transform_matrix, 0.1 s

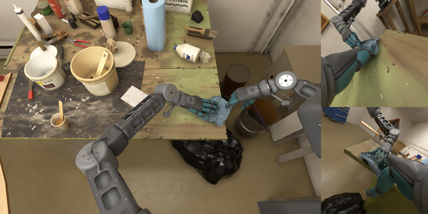R 497 -145 810, 2 21 -98, 8 97 21, 44, tips 15 7 125, 15 87 125, 6 44 74, -10 40 66. L 513 32 770, 7 -19 -98, 21 96 -17, 30, tips 56 -104 74, 27 -144 97, 4 -154 101, -18 -147 96. Base. Camera 145 215 1587, 46 -3 -89, -13 -99 -4
right matrix: -0.997 0.078 0.017 0.497 0.080 0.974 0.212 -0.145 0.000 0.212 -0.977 0.810; gripper: 0.044; thumb: 0.015 0.007 0.125; index: 0.015 0.087 0.125; middle: 0.006 0.044 0.074; ring: -0.010 0.040 0.066
left matrix: -0.975 0.211 0.073 0.513 0.194 0.962 -0.192 0.032 -0.111 -0.173 -0.979 0.770; gripper: 0.030; thumb: 0.056 -0.104 0.074; index: 0.027 -0.144 0.097; middle: 0.004 -0.154 0.101; ring: -0.018 -0.147 0.096
base: 0.000 0.000 0.000

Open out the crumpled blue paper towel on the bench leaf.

right matrix: -0.997 0.077 0.022 0.495 0.080 0.954 0.289 -0.148 0.001 0.290 -0.957 0.798; gripper: 0.043; index: 0.015 0.086 0.125; ring: -0.010 0.040 0.067
left matrix: -0.973 0.221 0.071 0.508 0.210 0.968 -0.134 0.033 -0.098 -0.115 -0.988 0.759; gripper: 0.015; index: 0.028 -0.141 0.099; middle: 0.007 -0.138 0.116
